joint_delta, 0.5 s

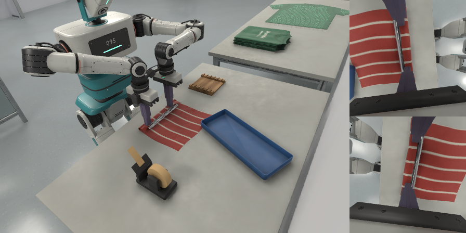R joints 114 23 -117 103 -71 69 155, 431 -85 27, 0 0 -100, 99 11 0, 0. L joints 87 26 -85 105 -91 95 -5, 416 69 27, 0 0 -100, -99 -11 0, 0. Torso joints 300. Base. Camera 1065 -519 659, -57 53 -63, 73 68 -8

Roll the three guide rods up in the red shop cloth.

R492493501474502505482501 L500496499476498499480501
